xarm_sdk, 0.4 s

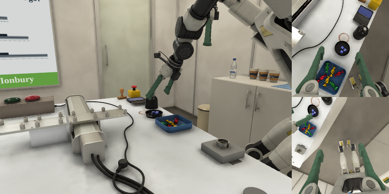R 428 68 361, 0 0 -100, 0 -100 0, 124. L 624 298 129, 48 -25 -84, -42 -90 3, 112. Camera 360 1154 330, 35 -91 -24, -93 -36 -1
right.set_servo_cartesian([428.3, 68.3, 361.3, 180.0, -0.1, 0.0])
right.set_gripper_position(850)
left.set_servo_cartesian([623.8, 297.7, 129.3, 178.2, -33.0, -24.2])
left.set_gripper_position(768)

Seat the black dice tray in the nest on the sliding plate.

left.set_servo_cartesian([659.8, 262.3, 96.8, 179.7, -39.5, -29.2])
